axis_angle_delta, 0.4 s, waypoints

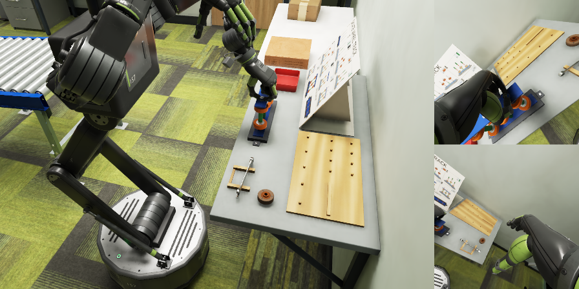R 405 -134 1282, 0 0 -100, 100 0 0, 96, tips 15 -12 123, 21 106 124, 4 106 125, -13 107 122, -28 104 102. L 460 133 942, -1 0 -100, -99 15 1, 1, tips 17 -34 105, 19 -58 107, 7 -43 69, -10 -40 61, -21 -40 55. Base. Camera 595 -816 1599, -22 71 -67, 96 27 -3

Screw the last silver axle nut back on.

right position: 0.0 0.0 0.0; rotation: 0.14 -0.95 -0.28 0.1
left position: 0.1 -0.2 0.0; rotation: 0.00 0.00 -1.00 31.6; gripper: 0.1; thumb: 0.1 -0.7 -0.3; index: 0.1 0.7 -0.2; middle: 0.0 0.0 -0.5; ring: 0.0 -0.1 -0.5; little: 0.0 -0.1 -0.3
base: 0.0 0.0 0.0
